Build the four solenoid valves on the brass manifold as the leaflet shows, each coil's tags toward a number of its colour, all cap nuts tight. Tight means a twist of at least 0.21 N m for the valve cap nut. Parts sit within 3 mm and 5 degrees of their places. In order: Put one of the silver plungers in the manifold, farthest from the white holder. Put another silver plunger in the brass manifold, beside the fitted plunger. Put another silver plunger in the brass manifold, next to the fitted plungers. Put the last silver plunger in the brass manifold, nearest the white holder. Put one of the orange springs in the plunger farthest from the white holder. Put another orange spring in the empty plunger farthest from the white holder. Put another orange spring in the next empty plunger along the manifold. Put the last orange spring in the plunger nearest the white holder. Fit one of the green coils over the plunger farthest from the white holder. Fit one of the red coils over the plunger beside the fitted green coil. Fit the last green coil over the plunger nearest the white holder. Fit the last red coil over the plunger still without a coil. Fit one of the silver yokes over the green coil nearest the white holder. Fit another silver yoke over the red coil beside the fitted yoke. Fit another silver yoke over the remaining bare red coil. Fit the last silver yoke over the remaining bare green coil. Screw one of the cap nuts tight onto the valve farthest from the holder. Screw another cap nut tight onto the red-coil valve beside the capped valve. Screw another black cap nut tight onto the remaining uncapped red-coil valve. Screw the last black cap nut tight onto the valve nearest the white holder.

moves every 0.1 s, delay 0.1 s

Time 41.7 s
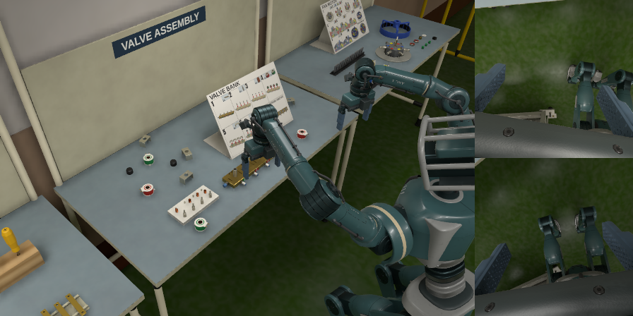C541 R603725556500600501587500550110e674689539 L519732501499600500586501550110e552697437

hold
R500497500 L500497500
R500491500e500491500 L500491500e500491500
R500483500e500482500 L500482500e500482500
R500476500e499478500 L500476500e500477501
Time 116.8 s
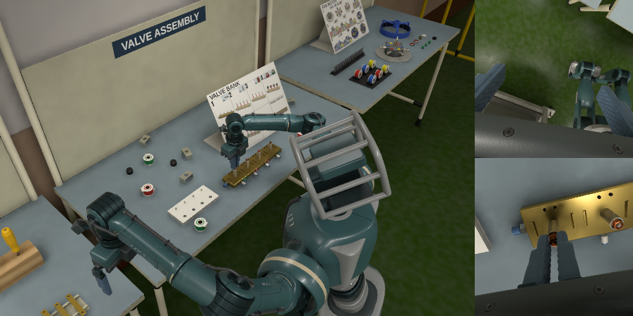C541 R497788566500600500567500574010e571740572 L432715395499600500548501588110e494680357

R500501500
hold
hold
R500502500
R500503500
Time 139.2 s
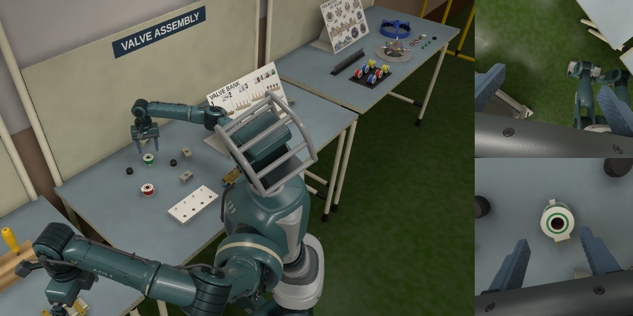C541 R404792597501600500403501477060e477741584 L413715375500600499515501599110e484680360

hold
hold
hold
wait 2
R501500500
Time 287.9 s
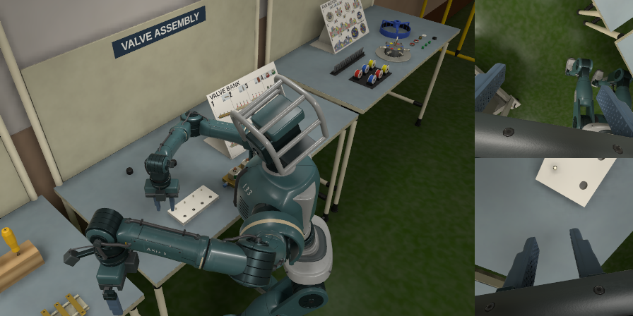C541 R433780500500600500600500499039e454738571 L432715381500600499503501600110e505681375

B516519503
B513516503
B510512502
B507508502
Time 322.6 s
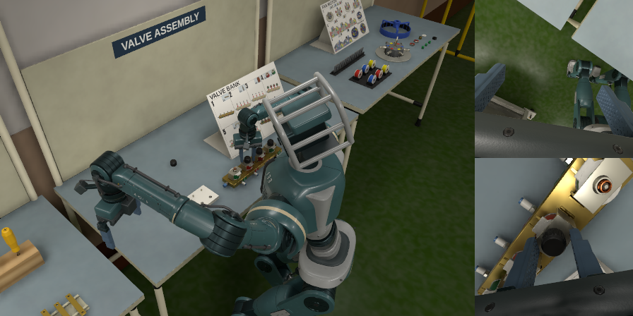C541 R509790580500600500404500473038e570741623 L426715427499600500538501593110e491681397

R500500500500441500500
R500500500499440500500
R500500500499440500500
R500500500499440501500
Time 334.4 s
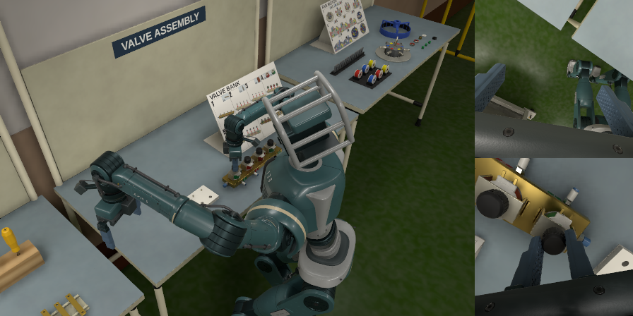C541 R496788566500600500514500401027e547741620 L426715427499600500538501593110e491680396

R499500501500477500500
R499500500500477500500
R499500499500477500500
R500500499500479500500
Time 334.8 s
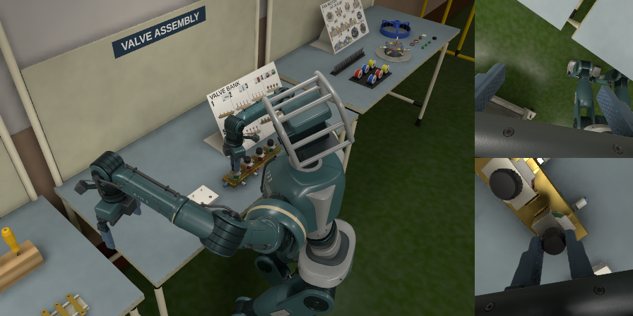C541 R496788566500600500547500412027e547741620 L426715427499600500538501593110e491680396

R500501499499487500500
R500502500
hold
hold
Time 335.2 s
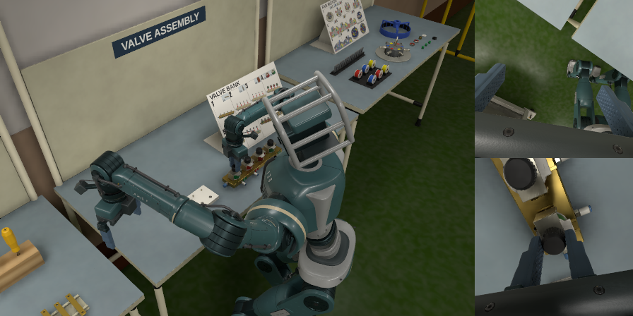C541 R496789566500600500561500420027e547742620 L426715427499600500538501593110e491680396

R500501501500525500500e500496500
R500502501500550500500
R500503501501559500500
R500503501501560500500
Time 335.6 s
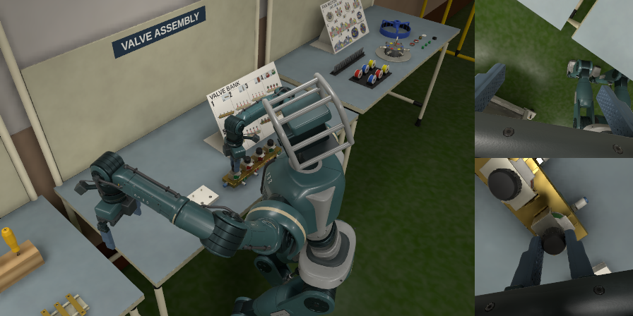C541 R496789566500600500518500402027e547741620 L426715427499600500538501593110e491681397

R500503501501561500500
R500503501501561500500
R500502501501561500500
R500502501500561500500e501498500
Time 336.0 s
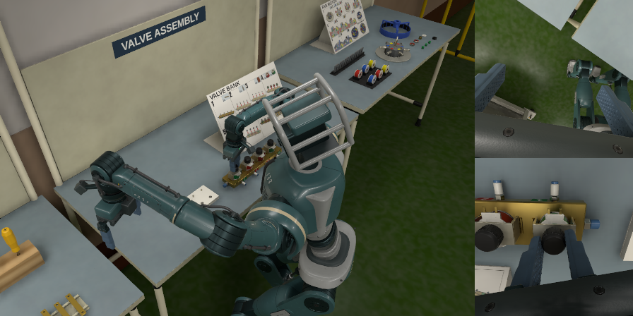C541 R496789566500600500435500424027e547742620 L426715427499600500538501593110e491681397

R500502501500561500500
R500502501501560499500
R500502501501561499500
R500502501501561500500
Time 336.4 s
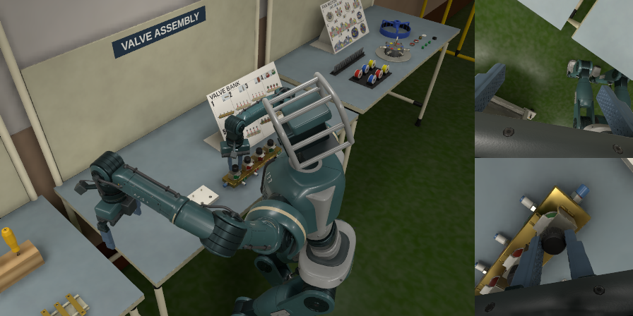C541 R496789566500600500400500504027e547742620 L426715427499600500538501593110e491681397

R500502501500561500500
R500502501500560500500e502498501
R500502501501560500500
R500502501501561499500
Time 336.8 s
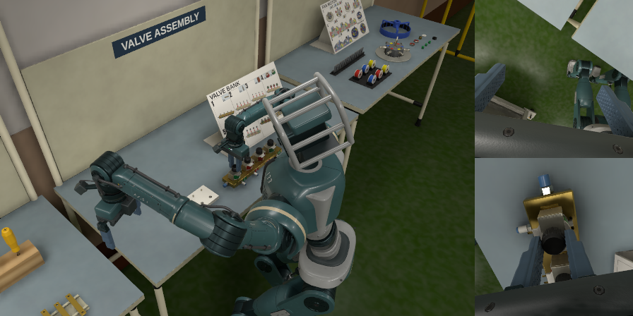C541 R496789566499600500441500581027e548741620 L426715427499600500538501593110e491681397

R500502501500560500500
R500502501501560500500
R500502501501561500500e501499501
R500502501500561500500
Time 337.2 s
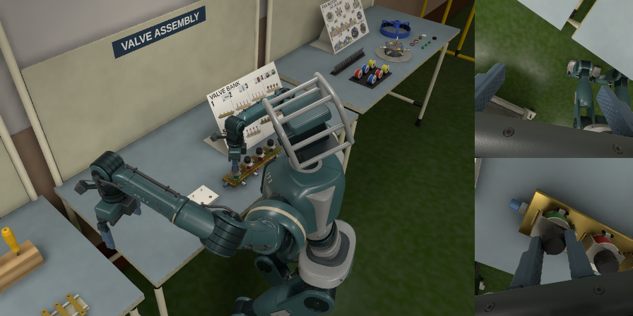C541 R496789566500600500515500599027e547742620 L426715427499600500538501593110e491681397

R500502501500560500500
R500502501501560499500
R500502501501561499500
R500502501500561500500e501499500
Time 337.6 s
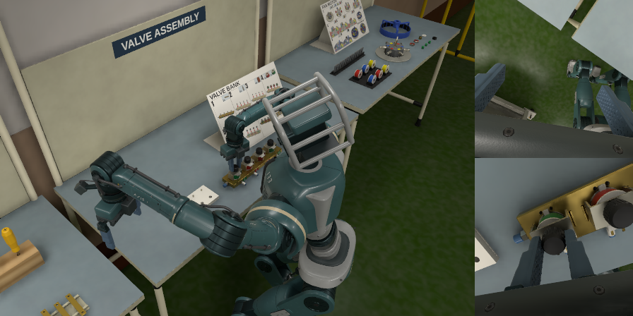C541 R496789566500600500592500540027e547742620 L426715427499600500538501593110e491681397

R500502501501561500500
R500502501501552500511
R500502501500511500500
R500501501500466500500
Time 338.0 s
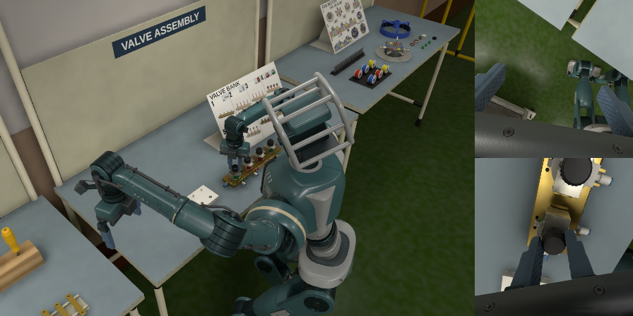C541 R496789566500600500594500466033e548742620 L426715427499600500538501593110e491681397

R500500500500445500500e498497499
R500500499500440500500
R500500500500439500500
R500500500499440500500
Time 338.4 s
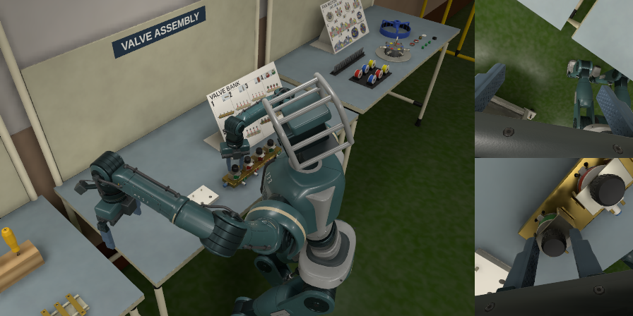C541 R496789566500600500590500544038e547742620 L426715427499600500538501593110e491681397

R500500500499440500500
R500500500500440500500e500498500
R500500500500440500500
R500500500500441500500
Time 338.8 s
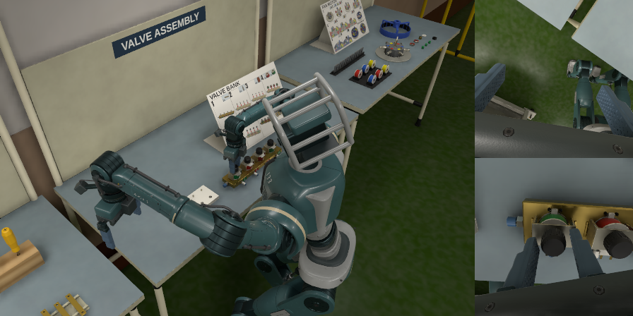C541 R496789566500600500521500598038e548742620 L426715427499600500538501593110e491681397

R500500500500441500500
R500500500500440500500e498497499
R500500500500440500500
R500500500500440500500
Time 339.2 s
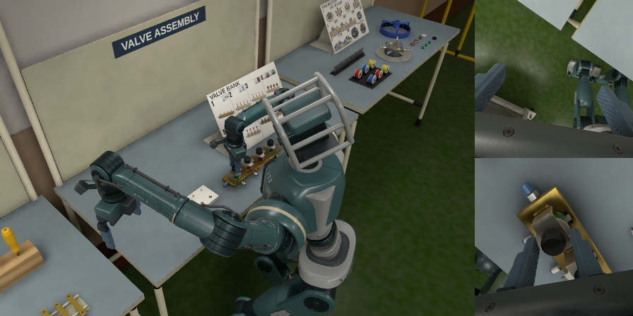C541 R496789566500600500437500578038e547742620 L426715427499600500538501593110e491681397

R500500500499440500500
R500500500499440500500
R500500500500440500500e501497501
R500500500500440500500
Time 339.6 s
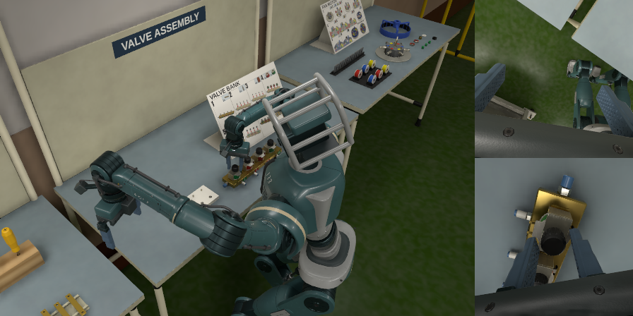C541 R496789566500600500400500499038e548742620 L426715427499600500538501593110e491681397

R500500500500440500500
R500500500500441500500
R500500500500440500500
R500500500499440500500e499498499
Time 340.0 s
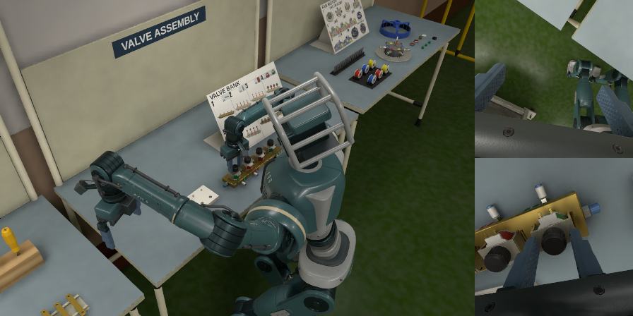C541 R496789566500600500430500429038e547742620 L426715427499600500538501593110e491681397

R500500500499440500500
R500500500500441500500
R500500500500440500500
R500500500499444500500e502498501
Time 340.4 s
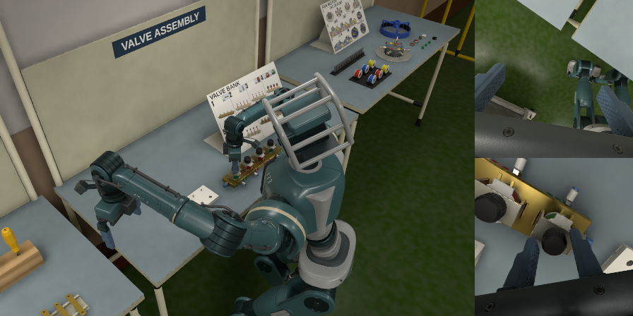C541 R496789566500600500512500401038e547742620 L426715427499600500538501593110e491681397

R500500500499465500500
R500500500500488500500
hold
hold
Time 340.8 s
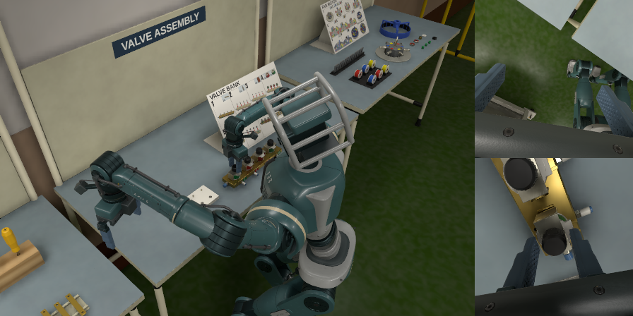C541 R496789566500600500562500421038e547741620 L426715427499600500538501593110e491681397

R500500500500525500484
R500500500500550500500
R500500500500559500500
R500500501501560500500
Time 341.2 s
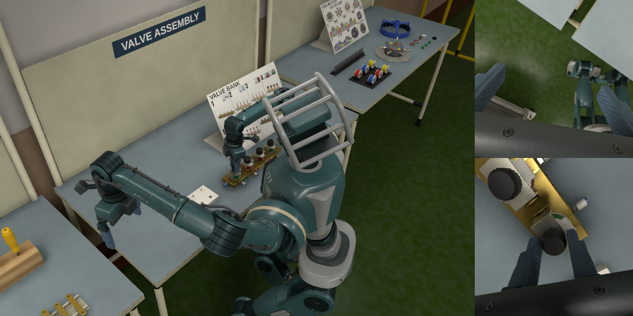C541 R496789566500600500519500402028e547742620 L426715427499600500538501593110e491681397

R500500501501560500500e500497500
R500500501501560500494
R500500501501560500500
R500500501501560500500
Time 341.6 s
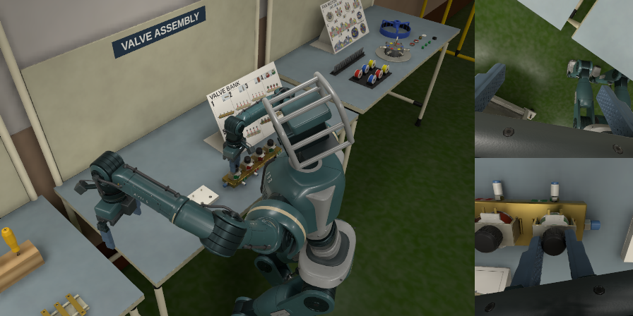C541 R496789566500600500435500424027e548742620 L426715427499600500538501593110e491681397

R500500500501560500500
R500500500501560500500e499498500
R500500500501560499500
R500500501500560499500
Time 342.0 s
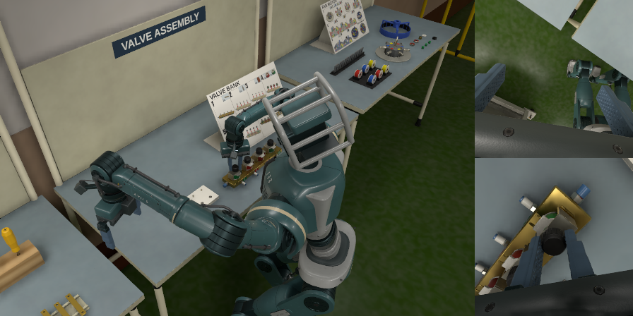C541 R496789566499600500400499504027e547742620 L426715427499600500538501593110e491681397

R500500501500560500500
R500501500501560500500
R500501500501560500500e499498500
R500501500500559500500
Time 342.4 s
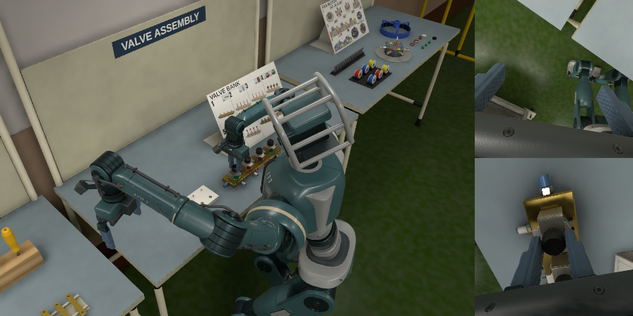C541 R496789566500600500441500581027e547742620 L426715427499600500538501593110e491681397

R500501501500560500500
R500501501500560500500
R500501501501560500500
R500501501501560500500e498498499
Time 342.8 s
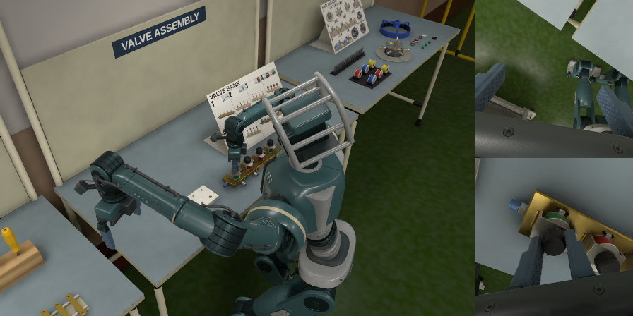C541 R496789566500600500515500599027e548742620 L426715427499600500538501593110e491681397

R500501501500560500500
R500501501500560500500
R500501501501560500500
R500501501501560500500
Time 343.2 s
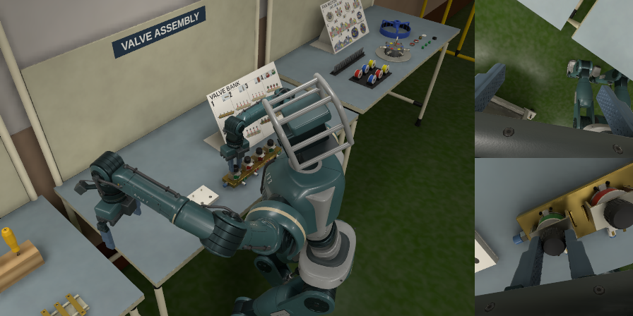C541 R496790566500600500592500540027e548742620 L426715427499600500538501593110e491681397

R500501501501560500500e500499500
R500501501500552500511
R500501501500510500500
R500500500500465500500
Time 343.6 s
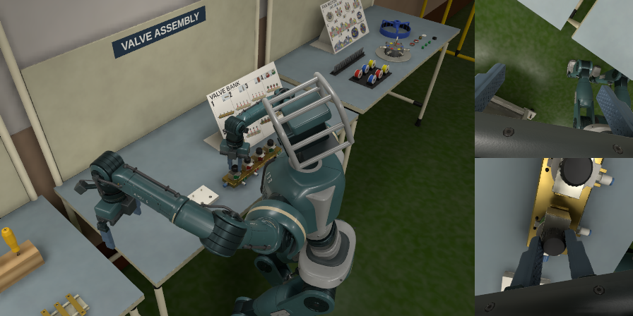C541 R496790566500600500594500465035e548742620 L426715427499600500538501593110e491681397

R499499499500444500500
R500500500500440500500e498496499
R500500500500440500500
R500500500500440500500
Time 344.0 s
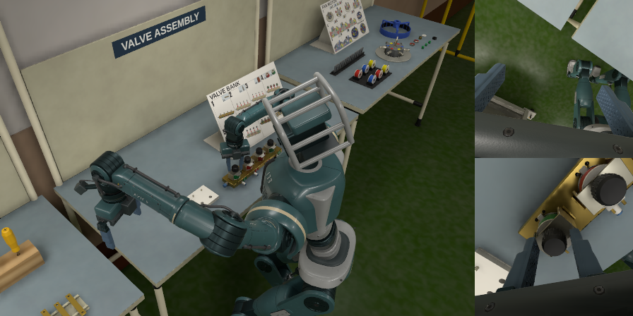C541 R496790566500600500590500544038e548742620 L426715427499600500538501593110e491682397

R500500500500440500500
R500500500500440500500
R500500500500440499500e499498500
R500500500500440499500
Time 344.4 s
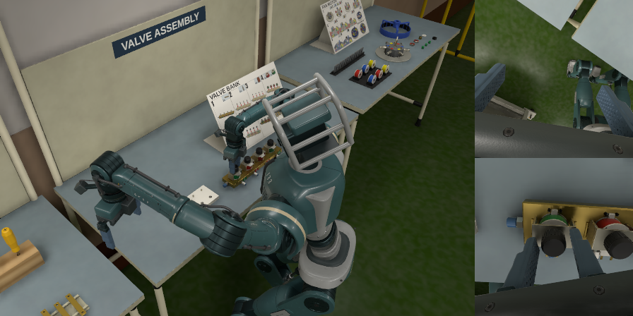C541 R496790566499600500532500595038e548742620 L426715427499600500538501593110e491681397

R500500500499440500500
R500500500499441500500
R500500500500441500500e501498501
R500500500500440500500
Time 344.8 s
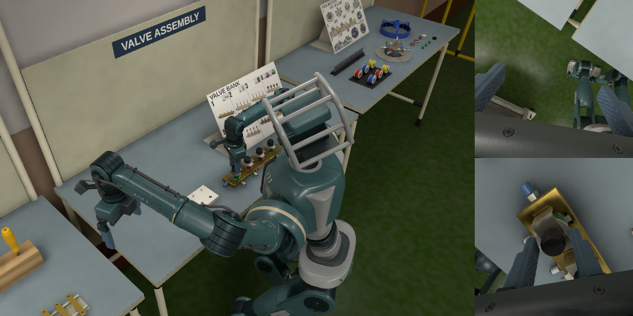C541 R496790566500600500437500578038e547742620 L426715427499600500538501593110e491681397

R500500500500440500500
R500500500500440500500
R500500500499440500500
R500500500499440500500e500498500
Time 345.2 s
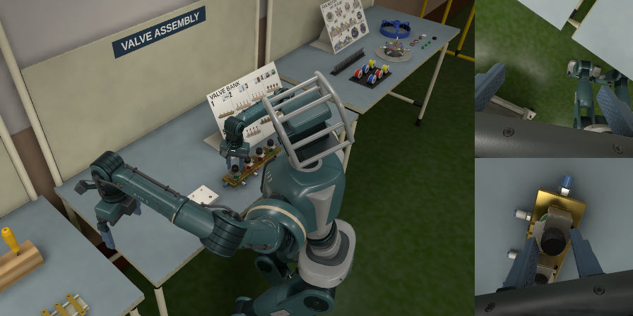C541 R496790566500600500400500499038e547742620 L426715427499600500538501593110e491681396

R500500500500440500500
R500500500500441500500
R500500500499441500500
R500500500499440500500e501499500
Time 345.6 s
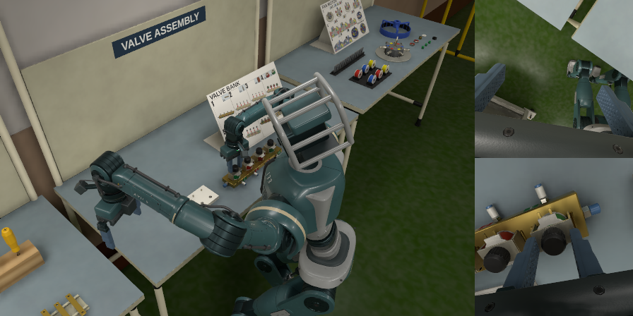C541 R496790566500600500439500421038e547742620 L426715427499600500538501593110e491681397

R500500500500440500500
R500500500500441500500
R500500500499441500500
R500500500499444500500e500497500
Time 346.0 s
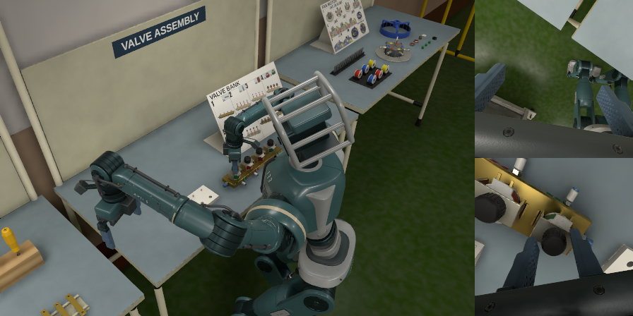C541 R496790566500600500523500403038e547742620 L426715427499600500538501593110e491681396

R500500500500465500500
R500500500500487500500
R500500500
hold
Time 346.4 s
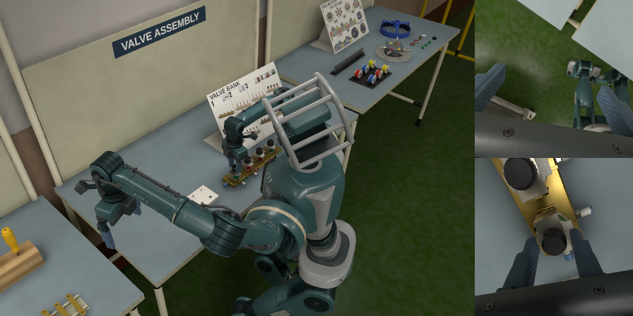C541 R496790566500600500562500421038e547741620 L426715427499600500538501593110e491681397

R500500500500505500483
R500500500500526500500
R500500500500547500500
R500500500501558500500
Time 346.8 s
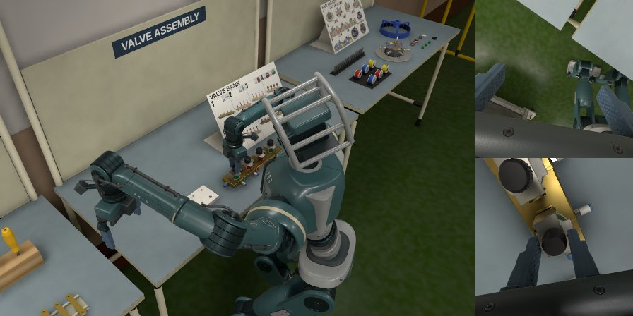C541 R496790566500600500548500412029e547741620 L426715427499600500538501593110e491681397

R500500501501560500500
R500500501501560501500e502498501
R500500501501560500500
R500500501501559500500
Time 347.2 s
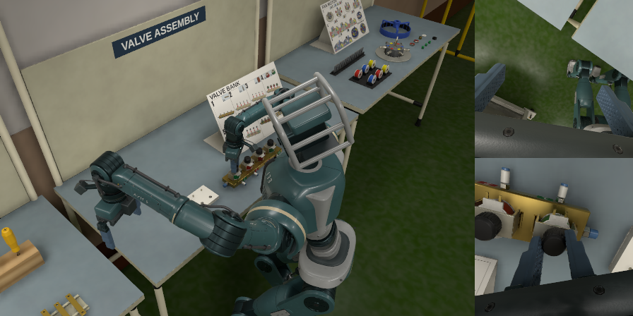C541 R496790566500600500463500407027e548742620 L426715427499600500538501593110e491681397

R500500501501559500500
R500500501501560500500
R500500501501561500500e500499500
R500500501501560500500
